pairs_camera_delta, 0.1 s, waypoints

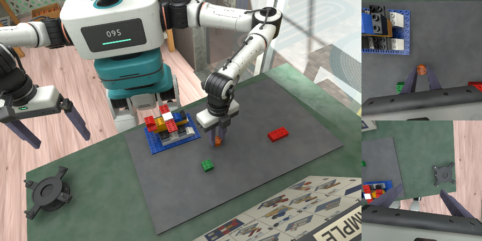R -326 50 627, 11 63 77, -99 16 0, 128. L 128 69 817, 10 62 77, 85 -45 25, 30. Base. Camera 718, -10 -63 -77

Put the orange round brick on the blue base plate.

L: position x=-10 y=-13 z=-17 rotation rx=-0.1 ry=+0.3 rz=+0.4 grip=-9 | base forward=+0 left=+0 turn_left=-0.1
